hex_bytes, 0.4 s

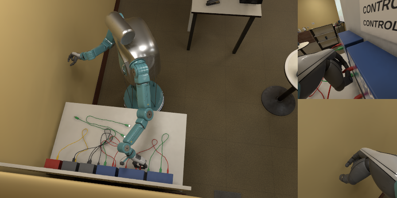R -724 1590 991, -69 57 -44, -54 0 84, 17, tips 15 25 125, 15 70 125, 6 43 74. L -129 1623 147, -4 88 -47, -100 0 9, 0, tips 15 -36 106, 19 -56 108, 7 -45 63. Base. Camera 1781, -4 92 38, 100 4 0

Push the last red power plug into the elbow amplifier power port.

800800800800800800D368008008008008008008008008007D68007ED800800800FFF7F481B81D7F67D882B8008007F28028037FF
